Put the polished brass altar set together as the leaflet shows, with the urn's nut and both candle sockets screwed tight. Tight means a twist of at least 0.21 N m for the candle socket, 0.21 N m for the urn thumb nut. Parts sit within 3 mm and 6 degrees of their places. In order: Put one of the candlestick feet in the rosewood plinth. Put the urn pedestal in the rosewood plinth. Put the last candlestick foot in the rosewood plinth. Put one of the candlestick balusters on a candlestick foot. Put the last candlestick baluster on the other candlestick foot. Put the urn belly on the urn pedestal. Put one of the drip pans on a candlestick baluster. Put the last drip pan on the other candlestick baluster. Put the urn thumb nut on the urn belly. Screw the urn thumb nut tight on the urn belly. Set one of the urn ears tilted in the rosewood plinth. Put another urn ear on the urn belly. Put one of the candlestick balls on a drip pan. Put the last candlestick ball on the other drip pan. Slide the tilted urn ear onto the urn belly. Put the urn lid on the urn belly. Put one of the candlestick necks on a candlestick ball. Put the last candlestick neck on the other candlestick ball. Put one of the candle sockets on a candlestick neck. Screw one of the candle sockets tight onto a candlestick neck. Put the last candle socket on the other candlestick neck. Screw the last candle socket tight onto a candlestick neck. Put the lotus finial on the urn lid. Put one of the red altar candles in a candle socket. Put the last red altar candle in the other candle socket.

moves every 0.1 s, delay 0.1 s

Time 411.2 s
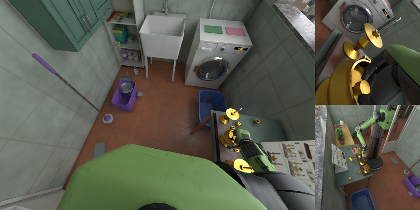C561 R628677285530595498535491593026t515525624i523567626m504565624r490542557e601599198

Rm502503500r500499505
R499500500500502500500i501500500m502502500r500500507
R500500500501510503500t500501500r500499506
R501500500503520507500t500501500
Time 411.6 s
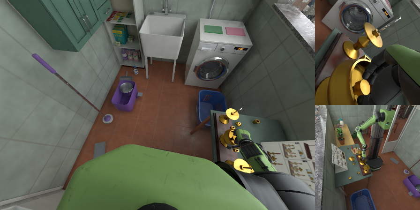C561 R628678285529596497536492593031t515523624i523570626m506569625r490541561e601599198

R501500499504525508500
R501499499505526508500r500500501
R501499500506526508500
R501500500506525507500
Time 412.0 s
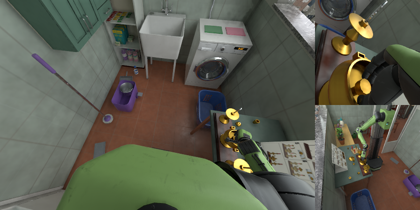C561 R628678285518598495565492576030t515524624i524570626m506569625r490540565e599603200

R502500500506525507500
R502499499506526506500
R501499499506526505500
R500499499505524504500
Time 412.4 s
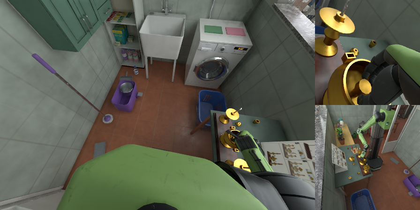C561 R628678285507600500589494546030t515524624i524570626m506569625r490540566e597607202

R501499500503515502500
R500500500
R500500500500501500500
R500500500
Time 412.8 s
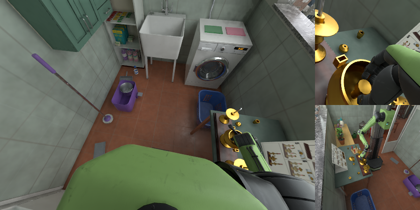C561 R628678284503600504597496524030t515524624i524570626m506569625r490540566e595609205

Rt500496500i500504500m500505500
Rt500490500i500510500m500510500
Rt500491500m500512500
Rm500512500
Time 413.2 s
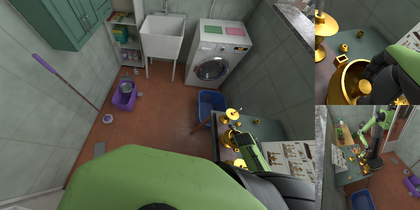C561 R628678285503600504597496524040t515519624i524576626m506572625r490540566e595609205

Rt500495500m500513501
Rm500514501
Rt500493500m500515501
Rm501516501
Rt500491500m501517501
Rm500518502
Rt500490500m500519501
Rt500489500m500520501
Rt500488500m500521501
Rt500487500m500522501
Rt500486500m500523501
Rt500485500m500523501
Rm500524500
Rt500484500m499525500
Rt500483500m499525500
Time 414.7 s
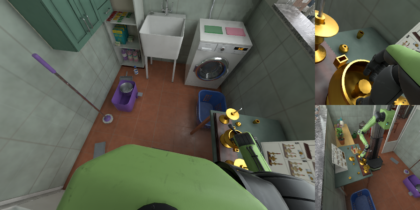C561 R628677285503600504597496524044t515518624i524580626m506575625r490540566e595609205

Rt500482500m499526500
Rt501481499m500527499
hold
Rt502479499m500527499
Rt502476499
Rt503474498m501527498
R504503498500498499500t503473498
R505503498499496499500t504471498
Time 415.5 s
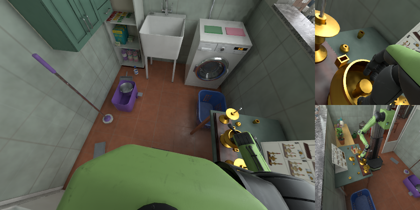C561 R628677285503600504597497524041t513522624i524580626m505578626r490540566e595610206

Rt503476499i500499499m501515500
Rt502497500i499494499m501500500r500500499
Rt502512497i499488498m501491498r500500497
Rt503522493i499485497m500486496
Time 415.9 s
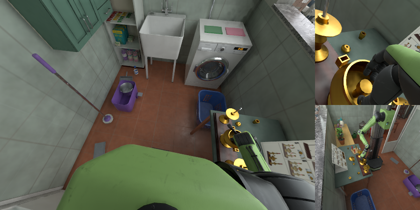C561 R628677286503600503596496527039t514523624i524578625m506577625r490540566e595610206

R505500499500499499500t501515496i500493499m500491498r500500497
R502498499500498499500t499483502i501511502m500510502r500500503
R501498498500497499500t498480502i501514502m500514503
Rt498478501i501513501r500500503
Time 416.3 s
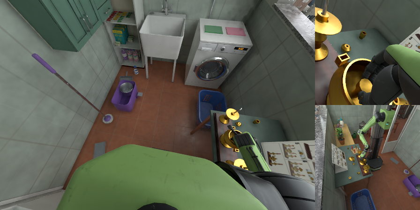C561 R628678284503600503596496528026t517529623i523570624m506570623r490540563e595609204

Rt499490500i500503500m500511502
Rt499491500i500498500m500512502
Rt499491500m500514502
Rt499489500m500515501
